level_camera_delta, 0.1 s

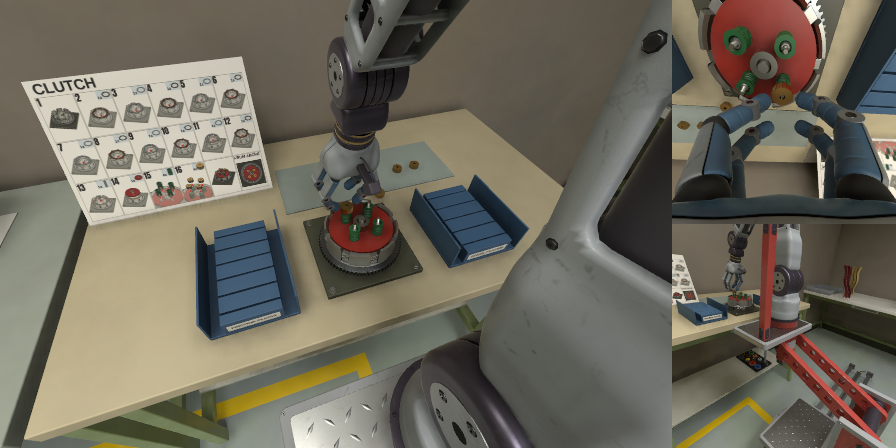R 12 387 411, -9 97 21, -92 0 -40, 26, tips 18 -21 146, 18 21 147, -18 20 147, -18 -20 146. Base. Head -19 49. Camera 1374, 0 76 65, 100 0 0

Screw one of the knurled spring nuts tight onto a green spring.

R495501497500459500501t500500500i500500500m500500500r500500500 B500500500
